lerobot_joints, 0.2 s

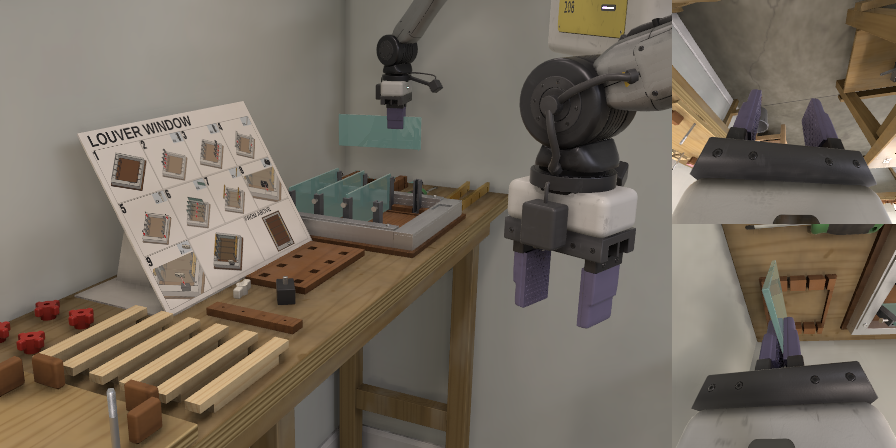R joints -19 101 -48 66 144 -41 -28, 196 -805 166, -1 0 -100, 43 90 -1, 4. L joints 30 91 -66 136 63 -66 87, 266 400 200, 0 1 -100, -57 82 1, 52. Torso joints 594. Base. Camera 527 1003 453, -10 -95 -28, -99 10 0
{"right_j1.pos": -18.6, "right_j2.pos": 100.7, "right_j3.pos": -48.3, "right_j4.pos": 65.9, "right_j5.pos": 143.6, "right_j6.pos": -41.0, "right_j7.pos": -27.8, "right_grip.pos": 5, "left_j1.pos": 30.3, "left_j2.pos": 91.0, "left_j3.pos": -65.6, "left_j4.pos": 136.5, "left_j5.pos": 63.0, "left_j6.pos": -66.1, "left_j7.pos": 86.7, "left_grip.pos": 55, "t1.pos": 593.6, "forward.pos": 0.0, "left.pos": 0.0, "turn_left.pos": 0.0}

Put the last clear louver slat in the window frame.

{"right_j1.pos": -16.5, "right_j2.pos": 103.9, "right_j3.pos": -51.9, "right_j4.pos": 74.0, "right_j5.pos": 143.3, "right_j6.pos": -36.0, "right_j7.pos": -32.2, "right_grip.pos": 1, "left_j1.pos": 30.3, "left_j2.pos": 91.0, "left_j3.pos": -65.6, "left_j4.pos": 136.5, "left_j5.pos": 62.9, "left_j6.pos": -66.2, "left_j7.pos": 86.8, "left_grip.pos": 55, "t1.pos": 593.6, "forward.pos": 0.0, "left.pos": 0.1, "turn_left.pos": 0.0}
